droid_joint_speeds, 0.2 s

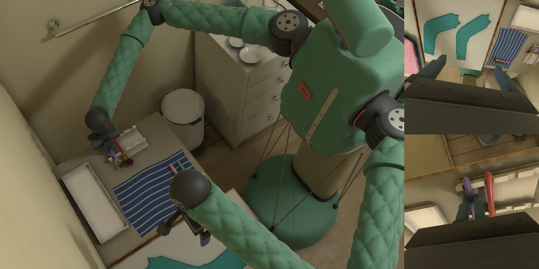R joints 75 59 -89 97 -100 79 -54, 784 -413 829, 0 0 -100, -100 -5 0, 11. L joints 89 39 -63 104 95 -116 67, 738 155 1235, 0 0 -100, 0 -100 0, 110. Torso joints 675. Base. Camera 908 455 2224, -29 -44 -85, -84 55 0

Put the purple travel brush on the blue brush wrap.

[-0.01, 0.02, 0.05, 0.03, 0.00, 0.04, 0.01, 0.92, 0.10, 0.09, -0.25, 0.10, 0.07, 0.21, -0.16, 0.00, 0.016, 0.000, 0.000, 0.00]
